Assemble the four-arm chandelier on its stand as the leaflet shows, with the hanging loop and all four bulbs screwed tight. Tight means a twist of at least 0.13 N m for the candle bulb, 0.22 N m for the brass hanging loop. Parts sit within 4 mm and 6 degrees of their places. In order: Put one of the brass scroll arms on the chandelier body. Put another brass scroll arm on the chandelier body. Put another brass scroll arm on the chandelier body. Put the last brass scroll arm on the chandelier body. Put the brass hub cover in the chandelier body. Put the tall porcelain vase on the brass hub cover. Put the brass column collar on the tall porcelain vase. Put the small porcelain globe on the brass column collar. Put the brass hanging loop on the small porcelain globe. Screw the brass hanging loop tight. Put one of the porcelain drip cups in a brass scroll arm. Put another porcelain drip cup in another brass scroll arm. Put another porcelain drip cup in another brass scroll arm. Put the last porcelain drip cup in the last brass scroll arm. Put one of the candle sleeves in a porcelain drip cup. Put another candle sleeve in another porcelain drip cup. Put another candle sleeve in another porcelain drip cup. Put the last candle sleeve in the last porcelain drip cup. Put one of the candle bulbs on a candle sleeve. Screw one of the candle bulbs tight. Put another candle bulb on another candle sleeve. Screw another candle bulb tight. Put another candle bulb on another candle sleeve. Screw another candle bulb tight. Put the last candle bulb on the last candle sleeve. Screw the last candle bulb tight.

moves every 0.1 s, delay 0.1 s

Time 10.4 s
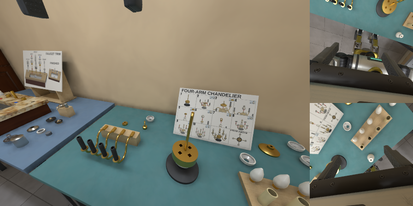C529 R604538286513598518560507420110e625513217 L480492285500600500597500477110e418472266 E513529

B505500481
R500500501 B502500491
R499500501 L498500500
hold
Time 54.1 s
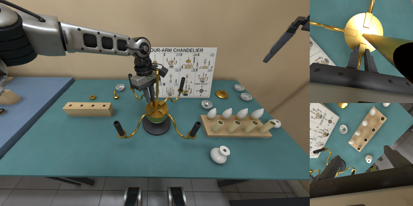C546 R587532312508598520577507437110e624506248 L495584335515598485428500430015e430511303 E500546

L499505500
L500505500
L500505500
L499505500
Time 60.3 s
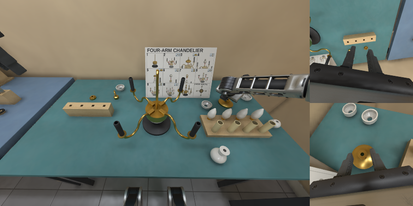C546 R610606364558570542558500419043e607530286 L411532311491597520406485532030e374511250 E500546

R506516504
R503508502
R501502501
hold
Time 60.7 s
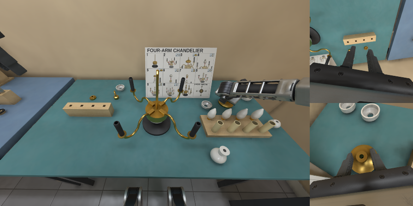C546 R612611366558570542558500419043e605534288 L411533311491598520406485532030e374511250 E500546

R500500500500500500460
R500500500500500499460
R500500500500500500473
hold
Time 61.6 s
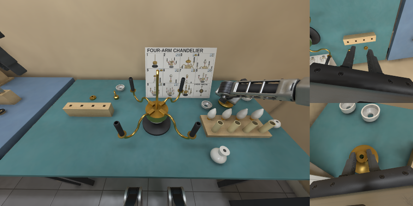C546 R612610366558570542558500419027e606533287 L411533311491598520406485532030e374511250 E500546

R485450497500495499500
R478447495500493499500
R474447494500492500500
R473446494500491500500
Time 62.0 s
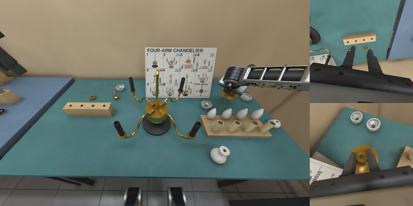C546 R606590364556570546564500423027e610524282 L411533311491598520406485532030e374511250 E500546

R473447494500491500500
R473447493500491500500e501478492
R472447493500491500500e499477493
R471447493500491500500e497479495
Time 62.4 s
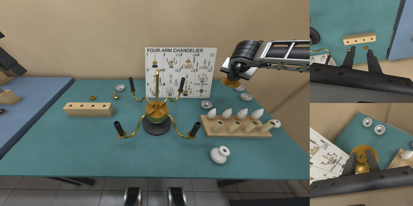C546 R594566361548570553574500432027e612514278 L411533311491598520406485532030e374511250 E500546

R469449493500490500500e495479496
R465451493500488500500
R461455491500487500500
R456460489500486499500
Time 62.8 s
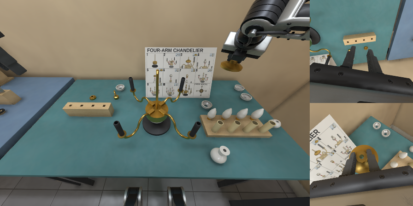C546 R580544358539570560584500445027e611505275 L411532311491598520406485532030e374510250 E500546

R452466489500484500500
R448473488500483500500
R444480486500481500500
R442486485500481500500e484486507
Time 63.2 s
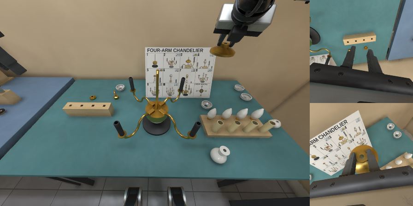C546 R559528353524570567594499466027e606498277 L411532311491598520406485532030e374510250 E500546

R440492485500480500500e482487509
R439497485500480500500e481490511
R440500485500480501500e480493512
R440502485500480501500e478495513
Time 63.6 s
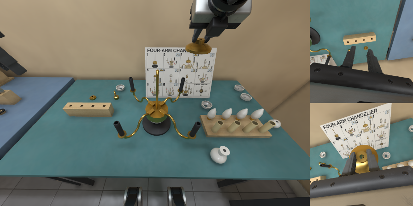C546 R533525346504570571600499496027e598492281 L411533311491597520406485532030e374511250 E500546

R442504485500480500500e477496514
R448506487500483500500
R457508489500486501500
R470511492500490501500
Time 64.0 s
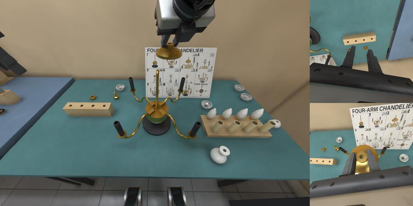C546 R508526339483570569597499524027e588490287 L411532311491597520406485532030e374510250 E500546

R483512495500493500500
R492508498
hold
hold
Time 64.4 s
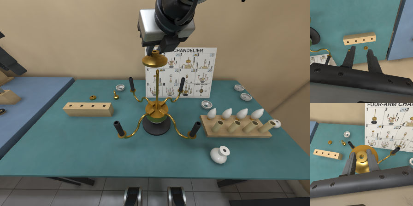C546 R498531337475570567594499535027e583492290 L411533311491598520406485532030e374511250 E500546

R501499500
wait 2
R501499499
R501500497
R502501495
R502501495
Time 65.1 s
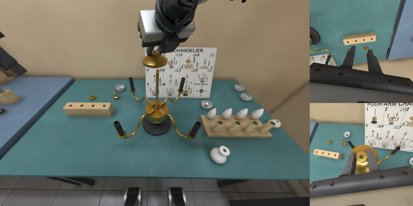C546 R499531336475570567594499535027e584492290 L411533311491598520406485532030e374511250 E500546

R502501495500500501500
R502501495
R502501496
R502500496
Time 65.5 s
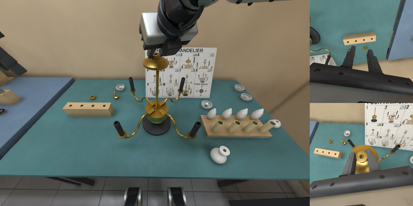C546 R499532334475570567594500535027e585492289 L411533311491598520406485532030e374511250 E500546

R501501495
R501501495
R502501495
R502501495
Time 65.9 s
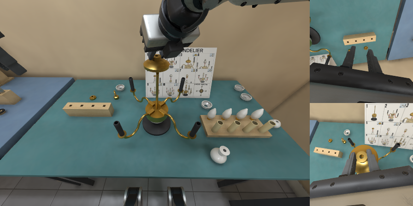C546 R500532332475570567594500535027e586492289 L411533311491598520406485532030e374511250 E500546

R502501495
R502501496
R502502497
R501504498
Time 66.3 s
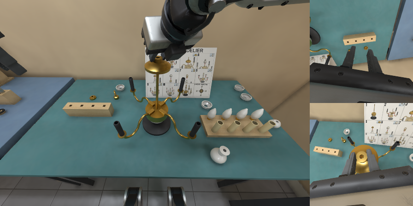C546 R501533330475570567594500535027e587492288 L411533311491598520406485532030e374511250 E500546

R500505499
R499505500
R500505500
R500505500
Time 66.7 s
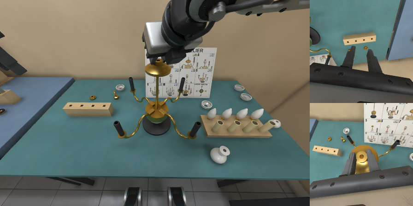C546 R501535330475570567594500535027e587493289 L411533311491598520406485532030e374511250 E500546

R500504499
R500502499
R500501499500500500500
hold
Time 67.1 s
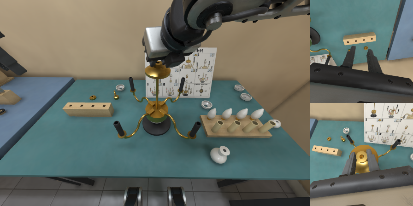C546 R501536330475570567594500535027e587493289 L411533311491598520406485532030e374511250 E500546

hold
R501509500
R500520500
R500528500e498509506
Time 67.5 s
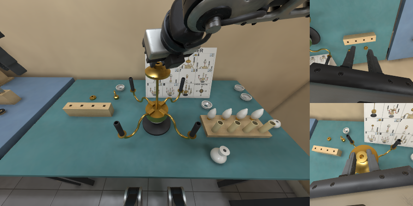C546 R501538330475569567594500535027e587494290 L411533311491598520406485532030e374511250 E500546

R500542500e497513509
R500535500e497514509
R500531499e497515510
R500532500e497516510
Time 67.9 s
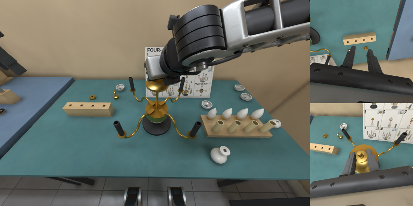C546 R501551330475570567594500535027e586499293 L411532311491598520406485532030e374510250 E500546

R500533500e496516509
R500532499 L500500500
R500532499
R500530500
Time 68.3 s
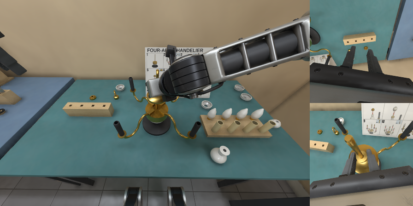C546 R501566330475570567594500535027e584506297 L411532311491598520406485532030e374510250 E500546

R501526500
R501519500
R500513500500500500518
R500507500
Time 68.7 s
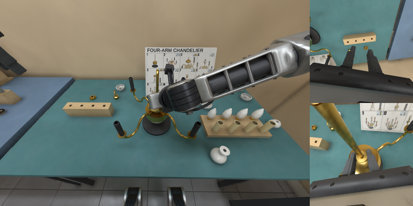C546 R501577330474570567594500535027e582514300 L411532311491598520406485532030e374510250 E500546

hold
hold
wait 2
R503491493
R506483485500500501540
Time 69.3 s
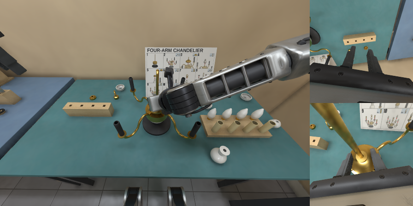C546 R501579330475570567594500535045e582515301 L411532311491598520406485532030e374510250 E500546

R512481479497502504540
R518484476492505507535
R525495477486508512500
R530506480481511517500
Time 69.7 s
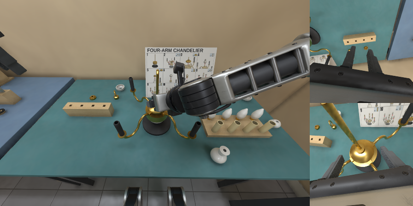C546 R506572321473572564595508532095e590511296 L411532311491598520406485532030e374510250 E500546

R532513481477513519500
R532514481476514518500e547517458
R532514482476515517500e542515454
R532513482476515516500e535515452
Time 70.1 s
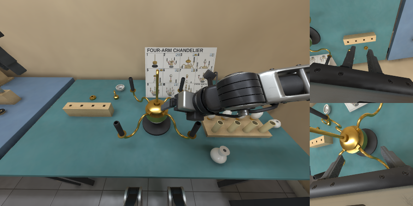C546 R520576313462581545592539506095e611519280 L411532311491598520406485532030e374510250 E500546

R532513481475515514500
R532513481474515513500
R532512482473515512500
R532512481473515511500
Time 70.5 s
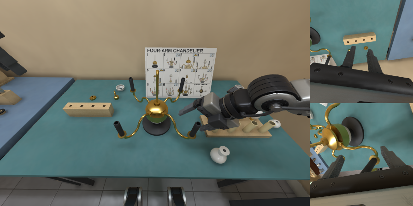C546 R534582304451584523577554467095e625526259 L411533311491598520406485532030e374511250 E500546

R532512481472515509500
R532512481471514508500
R532511481471514507500
R532511481471514505500
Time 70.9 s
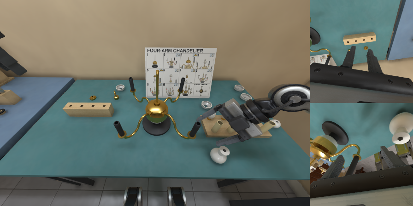C546 R549587296442581500558542430095e629530244 L411533311491598520406485532030e374511250 E500546

R531510482472512504500
R527509485475511503500
R520506489481508501500
R513504492488505500500
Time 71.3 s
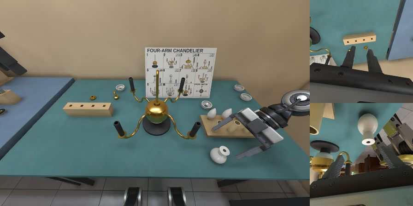C546 R562591289434572480539511409095e630531238 L411533311491598520406485532030e374511250 E500546

R506502496494502500500
R502501499
hold
hold
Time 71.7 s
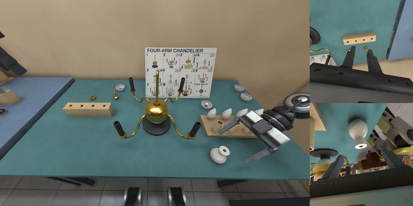C546 R566592287433569475535500406095e630532237 L411533311491598520406485532030e374511250 E500546

R498509499500500500480
R496518499
R494524498
R494528497
